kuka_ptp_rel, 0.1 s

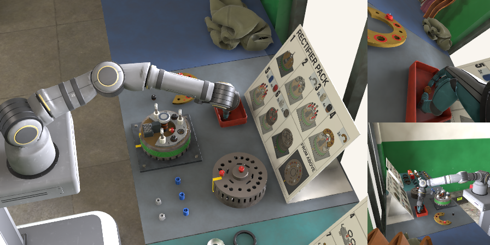R joints 160 -76 121 48 96 70 -84, 665 68 6, 0 0 -100, 61 79 0, 10, tips 15 23 90, 15 54 92, 5 37 56. Torso joints 496. Base. Camera 315 -1001 1279, 12 64 -76, 98 -21 -2

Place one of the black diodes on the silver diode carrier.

PTP_REL {A1 -0.02, A2 0.76, A3 -0.42, A4 -0.16, A5 -0.42, A6 0.69, A7 0.66}
GRIP(10.7)
SET_index({index_x 0.1, index_y 1.6, index_z -0.4})
SET_middle({middle_x 0.0, middle_y 0.0, middle_z 2.5})
